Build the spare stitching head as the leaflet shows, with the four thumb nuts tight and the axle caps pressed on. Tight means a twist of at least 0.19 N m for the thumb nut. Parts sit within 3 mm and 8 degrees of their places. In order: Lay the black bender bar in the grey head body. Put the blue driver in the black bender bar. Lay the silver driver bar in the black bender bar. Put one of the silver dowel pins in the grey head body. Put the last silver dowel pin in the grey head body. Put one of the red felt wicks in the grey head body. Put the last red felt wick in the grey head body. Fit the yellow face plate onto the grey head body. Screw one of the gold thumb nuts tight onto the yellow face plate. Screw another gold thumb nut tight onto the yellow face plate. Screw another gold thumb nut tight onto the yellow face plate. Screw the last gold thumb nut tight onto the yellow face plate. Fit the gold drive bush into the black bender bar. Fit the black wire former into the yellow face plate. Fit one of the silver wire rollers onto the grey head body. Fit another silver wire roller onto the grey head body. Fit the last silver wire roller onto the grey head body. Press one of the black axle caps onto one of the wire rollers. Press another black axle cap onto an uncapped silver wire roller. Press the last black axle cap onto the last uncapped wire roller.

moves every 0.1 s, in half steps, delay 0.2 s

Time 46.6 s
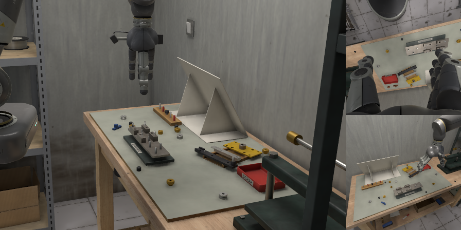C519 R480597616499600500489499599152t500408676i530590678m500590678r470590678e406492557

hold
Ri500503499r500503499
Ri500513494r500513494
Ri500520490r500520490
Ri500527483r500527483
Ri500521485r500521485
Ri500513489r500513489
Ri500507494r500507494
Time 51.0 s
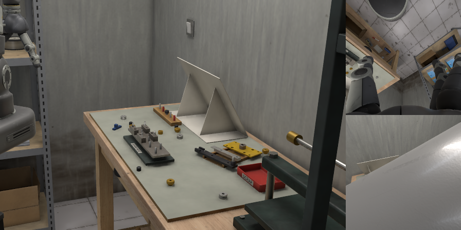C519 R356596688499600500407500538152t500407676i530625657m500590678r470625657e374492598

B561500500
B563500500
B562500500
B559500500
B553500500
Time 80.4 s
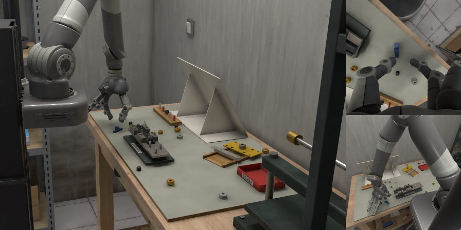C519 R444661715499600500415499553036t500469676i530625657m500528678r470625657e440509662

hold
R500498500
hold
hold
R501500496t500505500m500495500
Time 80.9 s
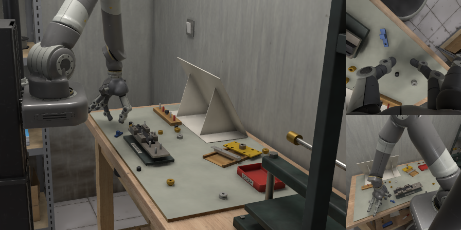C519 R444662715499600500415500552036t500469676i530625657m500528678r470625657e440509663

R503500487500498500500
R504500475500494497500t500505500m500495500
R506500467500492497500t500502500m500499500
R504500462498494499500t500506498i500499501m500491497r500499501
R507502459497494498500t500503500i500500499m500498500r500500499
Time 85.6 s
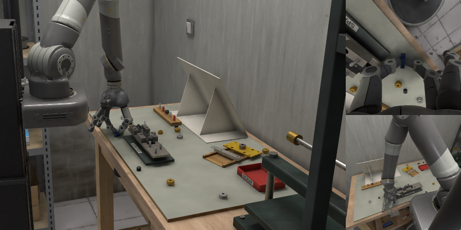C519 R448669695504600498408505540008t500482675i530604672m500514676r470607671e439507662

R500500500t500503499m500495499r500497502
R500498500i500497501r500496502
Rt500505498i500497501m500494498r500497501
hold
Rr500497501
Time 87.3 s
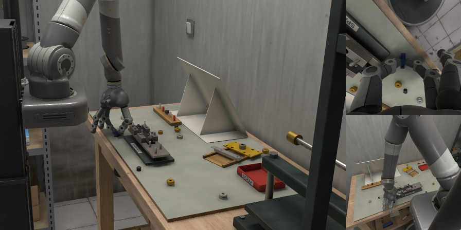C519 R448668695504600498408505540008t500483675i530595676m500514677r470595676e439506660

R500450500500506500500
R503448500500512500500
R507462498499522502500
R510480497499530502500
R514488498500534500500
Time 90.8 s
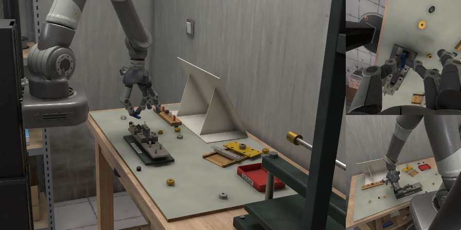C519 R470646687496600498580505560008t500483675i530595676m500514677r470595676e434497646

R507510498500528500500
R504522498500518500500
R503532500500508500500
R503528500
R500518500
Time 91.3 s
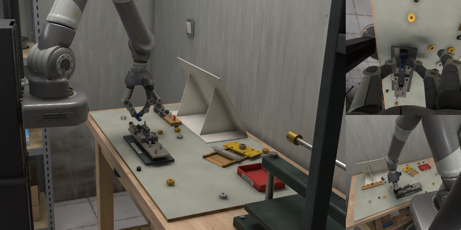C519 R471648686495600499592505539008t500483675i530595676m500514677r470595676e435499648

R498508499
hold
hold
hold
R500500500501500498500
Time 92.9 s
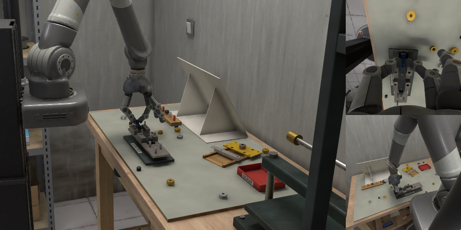C519 R471654686500600501593500538008t500483675i530595676m500514677r470595676e435500651

hold
hold
hold
R500502500
hold
R500504500
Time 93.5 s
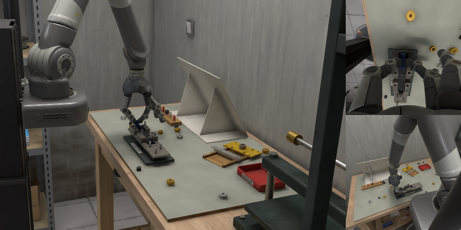C519 R471654686501600502593498538008t500483675i530595676m500514677r470595676e435500652

R500504500
R500504500
R500504500
R500504500
R500504500
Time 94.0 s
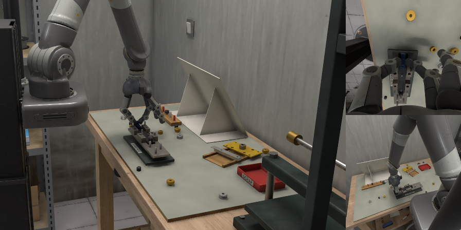C519 R471656686501600502593498538008t500483675i530595676m500514677r470595676e436501652

hold
R500500500
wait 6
Rt500504499m500494498
Rt500499500m500500501
Rt500498500m500502500
Rt500497500m500503500
Rt500496500m500504500
Rt500493500i500510495m500508500r500510495
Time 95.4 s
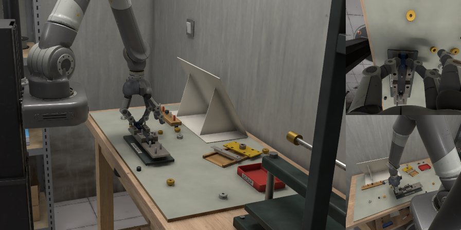C519 R471656686501600502593498538011t500481676i530595676m500516677r470595676e436501653

Rt500493500i500519489r500517491
Ri500520488m500506501r500517490
Ri500518488r500516489
Ri500511492r500513490
Ri500507494r500510492
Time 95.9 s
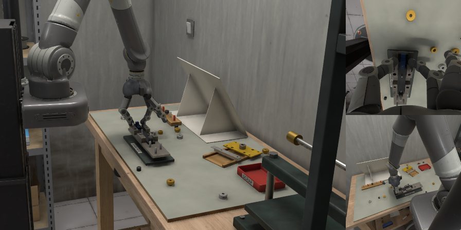C519 R471656686501600502593498538027t500473676i530614665m500524678r470612667e436501653

Rr500506495
hold
Ri500502499
hold
R500496497
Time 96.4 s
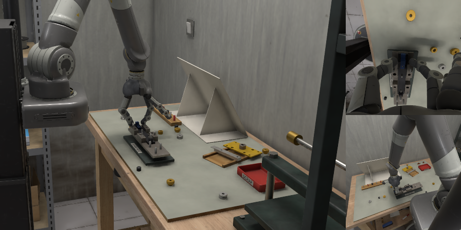C519 R471656686501600502593498538029t500472676i530624658m500525678r470624658e436501653

R500488497
R500476500i500502498
R500464500i500502498
R509456495
R526454487501498498500
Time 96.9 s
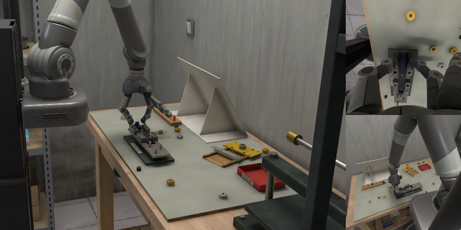C519 R471652686501600502593498538029t500472676i530623659m500525678r470624657e433499649

R547468476501496498500i500503497
R564490467500492500500
R575502463498492499500
R577504461500492497500
R575504460501492498500
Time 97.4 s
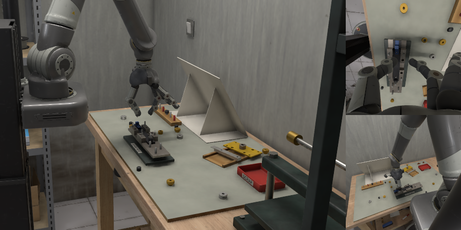C519 R483644680502600503591497542029t500472676i530623659m500525678r470624657e436497642

R575504460501492498500
R575506463500492497500
R574506461500492497500
R574504461502492497500
R575502460502492497500
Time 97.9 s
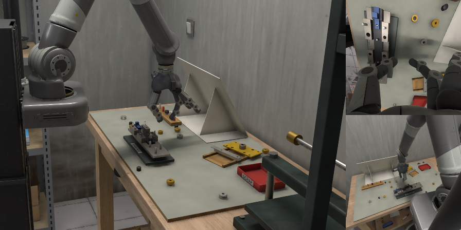C519 R504646669503600503587496549029t500472676i530622659m500525678r470624657e448501639

R575504460500494497500
R577504461500494497500
R577504461501492498500
R577504461502492497500
R577504461502492497500
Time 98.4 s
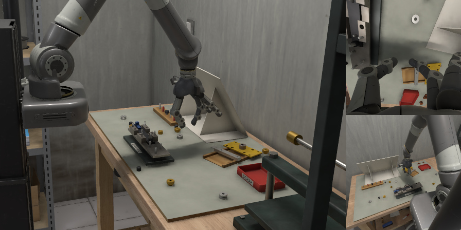C519 R525647659504600504583494555029t500472676i530622659m500525678r470624657e460506634

R574504461500492497500
R574504461500492497500
R574506461502492497500
R566516465502494497500
R549534473501496498500
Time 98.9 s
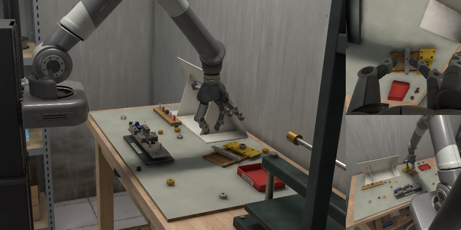C519 R547648648505600506578492562029t500472676i530622659m500525678r470624657e472514627

R528546487501496498500
R511548496
R501538498
R498524499
R500512500
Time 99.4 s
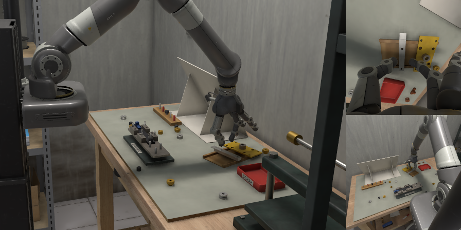C519 R556659643506600507576491565029t500472676i530622659m500525678r470624657e481523625

hold
hold
hold
R500502500
R500504500
R500508500
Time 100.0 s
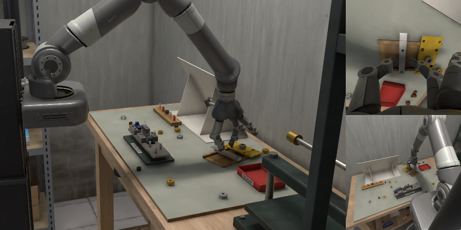C519 R556661643506600507576490565029t500472676i530622659m500525678r470624657e481524625

R500508500
R500508500
R500510500
R500510500
R500510500
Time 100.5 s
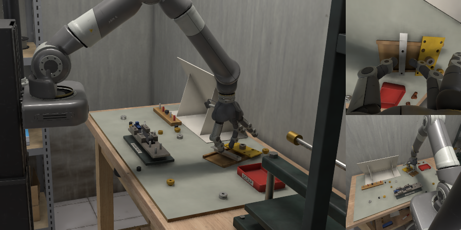C519 R556663643506600507576491565029t500472676i530622659m500525678r470624657e483525626

R500510500
R500510500
R500508500
R500508500
R500508500
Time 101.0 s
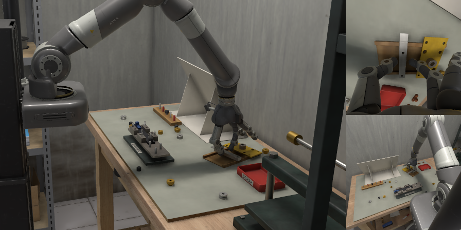C519 R556666643506600507576491565029t500472676i530622659m500525678r470624657e483526626

R500508500
R500506500
hold
hold
Ri500502498m500499500
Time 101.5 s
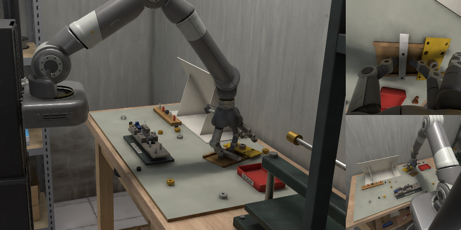C519 R556668643506600507576490565029t500472676i530622659m500525678r470624657e484528626

Rt500509500m500495500
Rt500510500
Rt500505500m500495500
Rt500499500m500495500
Rt500501499m500498499
Rt500510497i500501499m500487495r500497503
Rt500518493i500497502m500476489r500493506
Rt500521491i500494505m500470485
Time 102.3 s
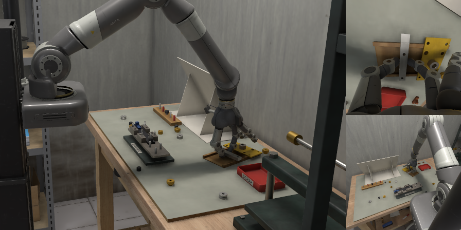C519 R556668643506600507576490565018t500478676i530621660m500519678r470624657e484528626

Ri500493505r500492506
Ri500495504m500470486r500492506
Ri500495503r500492506
Ri500494504r500492505
Rr500492505
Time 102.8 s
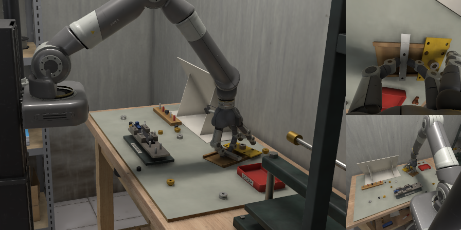C519 R556668643506600507576491565013t500481675i530612668m500518677r470613667e485528626

R500494500i500494503r500493504
R500488500i500496502r500493504
R500476500i500496502
R498462499i500495502r500496502
R496448499500502500500
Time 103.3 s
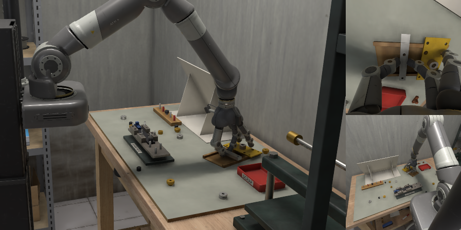C519 R556667643506600507576491565013t500481675i530603673m500518677r470602674e483526626

R490438503i500495502r500498501
R474446507500502500500i500496502r500497501
R450464514499506502500
R436476521499508502500
R431482522500508500500r500498501
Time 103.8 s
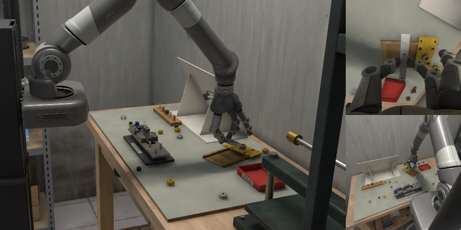C519 R552653644507600507577490563013t500481675i530596676m500518677r470597676e474516626

R433486521500506500500
R432488518499506502500
R433488521499508502500
R431486522500508500500
R431486522500508500500
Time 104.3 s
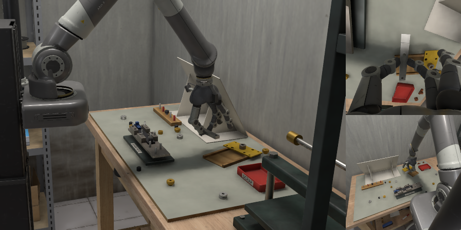C519 R533649650507600506581490557013t500481675i530595676m500518677r470595677e462506629

R431488520499508502500
R430490521500506503500
R431492522500506503500
R431496520499508502500
R431498520500508500500
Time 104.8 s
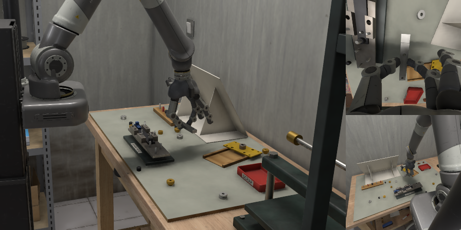C519 R515646655508600506585490552013t500481675i530595676m500518677r470595677e452500631

R433498521500508500500
R433496521499508502500
R431496520500508503500
R431498520500508500500
R434504519500508500500
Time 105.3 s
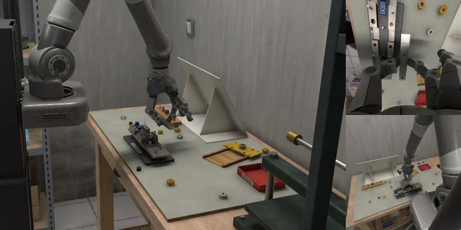C519 R494645661508600505589491544013t500481675i530595676m500518677r470594677e438495634

R437510522499508502500
R455522515500506503500
R479536507
R497534500
R500522500500500500500
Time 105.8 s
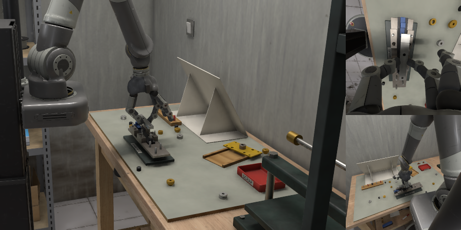C519 R478649666508600505592491538013t500481675i530595676m500518677r470594677e435495639

R500510500
hold
hold
hold
hold
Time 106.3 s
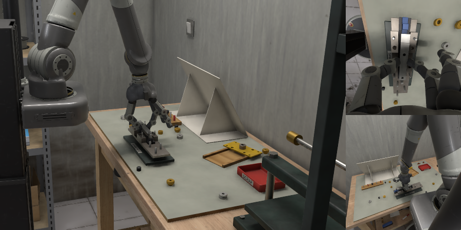C519 R479654666508600505592491538013t500481675i530595676m500518677r470594677e438497641

R498500499
R498502499
R500504500
R500504500
R500502500
R498502499
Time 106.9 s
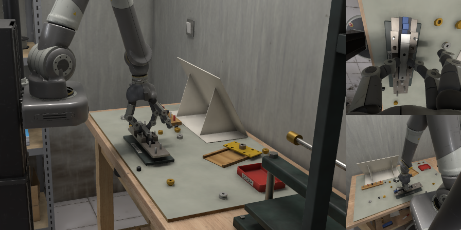C519 R478655666508600505592491538013t500481675i530595676m500518677r470594677e438497642

R498502499500498500500
hold
R500498500
hold
hold
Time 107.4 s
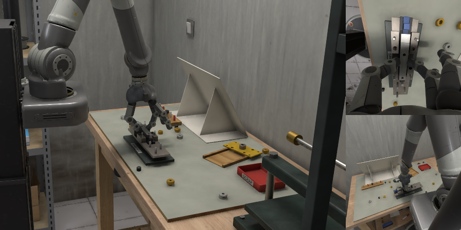C519 R478656666508600505592491538013t500481675i530595676m500518677r470594677e439498642

R500500500
hold
R502502501
R500502500
R500504500
R498504499
R498502499
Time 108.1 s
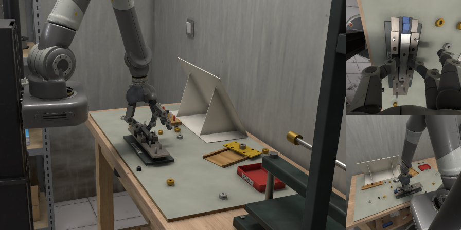C519 R478656666508600505592491538013t500481675i530595676m500518677r470594677e440498643

R500502500
R500502500
R500504500
hold
R500502500
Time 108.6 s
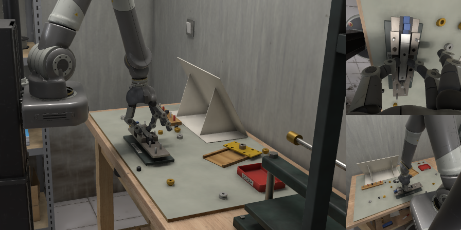C519 R478658666508600505592491538013t500481675i530595676m500518677r470594677e441499643

hold
hold
hold
R500500500t500514494m500479491
Rt500504499m500494498
Rt500499500m500501500
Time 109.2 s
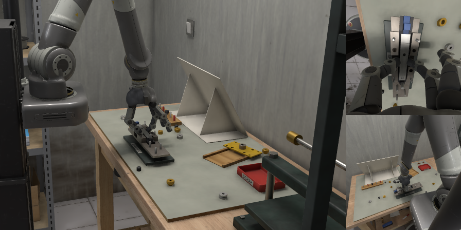C519 R478658666508600505592491538013t500481675i530595676m500518677r470594677e441499644

Rt500498500m500502500
Rt500497500m500502500
Rt500496500m500503500
hold
Rt500497500i500508496r500509496
Rt500498500i500517491m500501500r500517491
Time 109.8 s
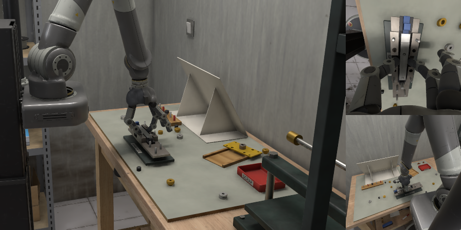C519 R478658666508600505592491538021t500477676i530595676m500522678r470594677e441499644

Rt500498500i500519489m500501500r500517490
Ri500516489r500514490
Ri500512491m500501500r500512491
Ri500510492r500511491
Rr500508494
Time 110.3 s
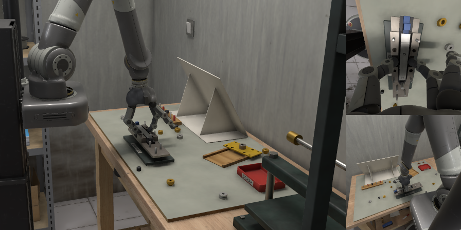C519 R478658666508600505592491538026t500474676i530614665m500524678r470613667e441499644

hold
R500498500r500502498
R500492500i500501499
R500484500
R500470500
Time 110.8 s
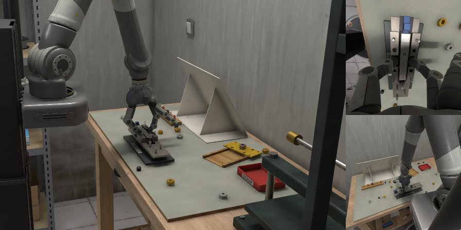C519 R478658666508600505592491538027t500474676i530624658m500524678r470624658e441499644

R500458500
R504450508500494500500i500502498
R508454522500486500500
R512476537499478502500
R514496547499472502500e508510522
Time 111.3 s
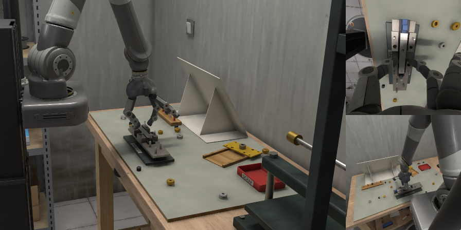C519 R479648667508600505590491542027t500474676i530623658m500524678r470624657e433494636

R516504551500470500500e515514527
R514504550500472500500e521514522
R514504547500472500500
R516504548500470500500
R514504550500470500500
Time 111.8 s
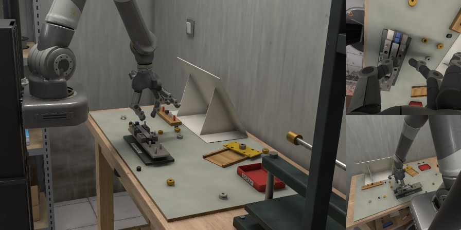C519 R482646680506600506578492562027t500474676i530623659m500524678r470624657e436496641

R514504550500470500500
R513504548500470500500
R513504548500472500500
R516502548500472500500
R516502548500470500500
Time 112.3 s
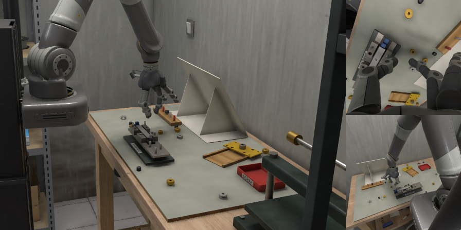C519 R487648696503600507554493584027t500474676i530623659m500524678r470624657e443502648

R516504548500470500500
R514504550502472501500
R514504550500472500500
R516504551500470500500
R516504551500470500500
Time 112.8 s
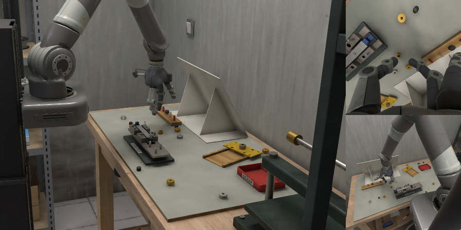C519 R491649710501600507528493596027t500474676i530623659m500524678r470624657e449508653

R514502550500470500500
R513502548500472500500
R513504548500472500500
R516504548500470500500
R514504550501470498500
